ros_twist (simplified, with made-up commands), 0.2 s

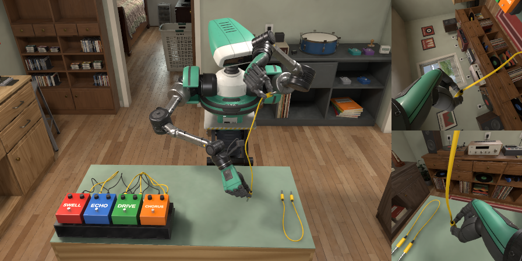R 612 48 112, -9 61 -79, 99 0 -11, 1, tips 15 35 124, 16 57 125, 6 44 64, -10 41 57, -22 41 51. L 654 73 562, 76 44 -48, -50 86 0, 2, tips 15 -34 124, 16 -58 126, 7 -45 63, -10 -43 55, -22 -42 51. Base. Camera 1560 -87 992, -85 -6 -53, -5 100 -3

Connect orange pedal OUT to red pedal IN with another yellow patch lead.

right_twist: {linear: {x: 0.000, y: 0.000, z: 0.000}, angular: {x: 0.00, y: 0.00, z: 0.00}}
right_gripper: {position: 0.000}
right_thumb: {thumb_x: 0.000, thumb_y: 0.000, thumb_z: 0.000}
right_index: {index_x: 0.000, index_y: 0.000, index_z: 0.000}
right_middle: {middle_x: 0.000, middle_y: 0.005, middle_z: -0.002}
right_ring: {ring_x: 0.000, ring_y: 0.000, ring_z: 0.000}
right_little: {little_x: -0.001, little_y: 0.005, little_z: -0.003}
left_twist: {linear: {x: -0.122, y: 0.053, z: -0.056}, angular: {x: -0.07, y: 0.09, z: -0.16}}
left_gripper: {position: 0.000}
left_thumb: {thumb_x: 0.000, thumb_y: 0.000, thumb_z: 0.000}
left_index: {index_x: 0.000, index_y: 0.000, index_z: 0.000}
left_middle: {middle_x: 0.000, middle_y: 0.000, middle_z: 0.000}
left_ring: {ring_x: 0.000, ring_y: 0.000, ring_z: 0.000}
left_little: {little_x: 0.000, little_y: 0.000, little_z: 0.000}
cmd_vel: {linear: {x: 0.000, y: 0.000}, angular: {z: 0.00}}
